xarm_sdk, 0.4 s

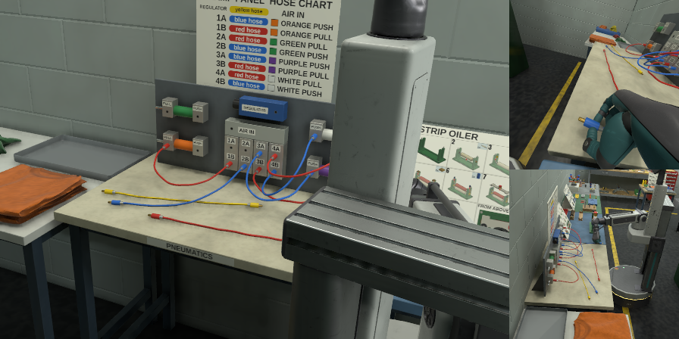R 419 336 20, -40 -1 -92, 9 99 -5, 0, tips 19 36 104, 19 58 103, 7 32 70, -8 29 65, -17 31 56. Base. Camera -672 -2 719, 80 46 -38, 51 -86 4
arm.set_servo_cartesian([419.4, 335.6, 20.2, -176.7, -23.3, 173.4])
arm.set_gripper_position(0)
arm.move_thumb(18.9, 36.1, 104.4)
arm.move_index(19.0, 58.4, 102.7)
arm.move_middle(6.6, 32.2, 70.3)
arm.move_ring(-7.9, 28.5, 64.9)
arm.move_little(-16.7, 30.9, 56.3)
base.move(0.0, 0.0, 0.0)

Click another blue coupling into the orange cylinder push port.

arm.set_servo_cartesian([407.1, 367.1, 91.8, -176.9, -25.1, 164.6])
arm.set_gripper_position(1)
arm.move_thumb(21.9, 61.6, 83.4)
arm.move_index(25.1, 35.5, 82.8)
arm.move_middle(6.6, 32.7, 69.6)
arm.move_ring(-8.0, 29.1, 62.9)
arm.move_little(-16.3, 30.9, 57.2)
base.move(0.0, -0.1, 0.0)
